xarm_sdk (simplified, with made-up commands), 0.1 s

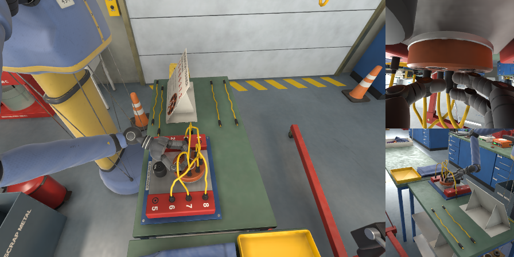R 688 -378 116, 93 -9 -36, 10 99 1, 7, tips 0 -17 160, 15 13 161, -15 11 159. Base. Camera 793 -788 808, -13 65 -75, 98 18 -1
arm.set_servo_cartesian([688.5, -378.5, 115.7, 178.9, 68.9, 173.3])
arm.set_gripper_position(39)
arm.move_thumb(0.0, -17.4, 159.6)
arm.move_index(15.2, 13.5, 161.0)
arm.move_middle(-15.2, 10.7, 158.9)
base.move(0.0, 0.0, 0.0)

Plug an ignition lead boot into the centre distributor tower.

arm.set_servo_cartesian([687.4, -377.8, 106.6, 178.6, 68.6, 173.0])
arm.set_gripper_position(0)
arm.move_thumb(0.0, 2.2, 146.2)
arm.move_index(15.2, -3.8, 150.9)
arm.move_middle(-15.2, -1.2, 151.9)
base.move(-0.1, 0.0, 0.0)
